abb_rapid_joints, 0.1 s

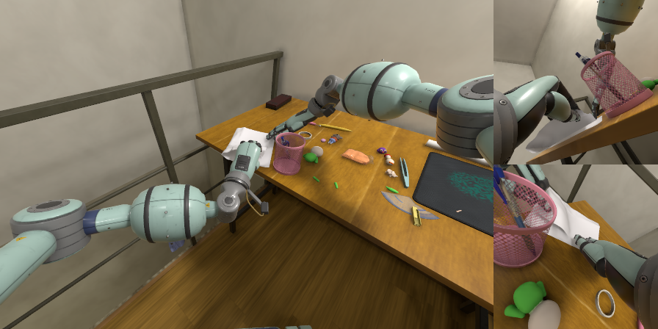R joints 102 25 -121 48 -41 57 128, 704 -200 743, -5 -11 -99, 49 87 -12, 29, tips 55 104 74, 27 143 97, 5 152 102, -17 145 97. L joints 65 23 -92 103 -42 -64 102, 623 -61 779, 85 -31 -42, -40 15 -91, 0, tips 10 -41 125, 17 -51 125, 6 -44 65, -10 -42 58. Torso joints 167. Camera 130 -4 1124, 78 -3 -62, -4 -100 0
T_ROB_R: MoveAbsJ [101.9,24.5,-121.2,48.4,-40.8,56.8,128.1], vmax, fine, tool0;
T_ROB_R: g_MoveTo 29.0;
T_ROB_R: Set_thumb [55.2,104.0,74.0];
T_ROB_R: Set_index [26.6,143.5,96.6];
T_ROB_R: Set_middle [5.1,152.5,102.4];
T_ROB_R: Set_ring [-17.4,144.9,97.5];
T_ROB_L: MoveAbsJ [64.9,22.6,-91.6,102.6,-42.2,-63.9,102.3], vmax, fine, tool0;
T_ROB_L: g_MoveTo 0.0;
T_ROB_L: Set_thumb [10.2,-41.0,125.2];
T_ROB_L: Set_index [16.7,-50.9,125.5];
T_ROB_L: Set_middle [6.2,-44.5,65.3];
T_ROB_L: Set_ring [-10.2,-42.2,58.0];
Set_torso [166.6];

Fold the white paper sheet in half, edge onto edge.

T_ROB_R: MoveAbsJ [101.7,23.6,-122.2,47.7,-41.4,57.3,129.7], vmax, fine, tool0;
T_ROB_R: g_MoveTo 13.9;
T_ROB_R: Set_thumb [56.1,103.6,74.0];
T_ROB_R: Set_index [26.9,143.0,97.1];
T_ROB_R: Set_middle [5.2,143.1,112.3];
T_ROB_R: Set_ring [-17.3,143.9,98.4];
T_ROB_L: MoveAbsJ [65.2,24.7,-91.7,102.7,-43.4,-60.2,104.7], vmax, fine, tool0;
T_ROB_L: Set_thumb [15.8,-52.9,121.9];
T_ROB_L: Set_index [17.9,-42.0,122.5];
T_ROB_L: Set_middle [6.2,-44.5,65.4];
T_ROB_L: Set_ring [-10.2,-42.2,58.4];
